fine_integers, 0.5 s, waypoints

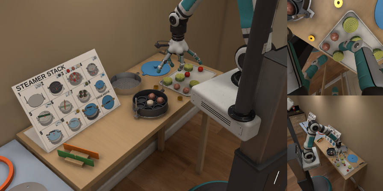R 463 35 1024, 0 -3 -100, 5 -100 3, 158, tips 0 -119 127, 25 -8 147, 67 93 131, -67 93 131, -25 -8 147. Base. Camera -522 874 1763, 68 -44 -58, -55 -83 -2
46319,3514,102426,31104,756,-63,15810,0,-11855,12685,2520,-811,14723,6732,9288,13094,-6743,9279,13095,-2522,-796,14710,0,0,0

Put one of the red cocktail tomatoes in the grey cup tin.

51750,-8297,95755,30338,5019,179,15810,0,-11854,12739,2528,-822,14719,6864,9432,12928,-6895,9396,12955,-2491,-790,14697,-11,14,0
